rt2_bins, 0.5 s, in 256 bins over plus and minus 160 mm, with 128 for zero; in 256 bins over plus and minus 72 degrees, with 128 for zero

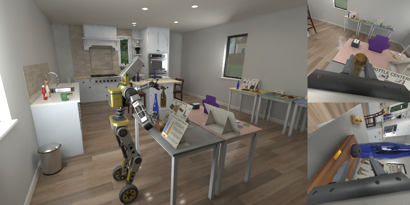R 368 -16 134, 40 82 -41, 11 40 91, 61. L 651 302 393, 93 12 -34, 12 -99 0, 28. Base. Camera -366 -1578 777, 40 88 -26, 91 -42 0

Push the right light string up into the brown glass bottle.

0 129 121 124 82 80 158 124 85 38 161 128 129 108 252 128 128 128
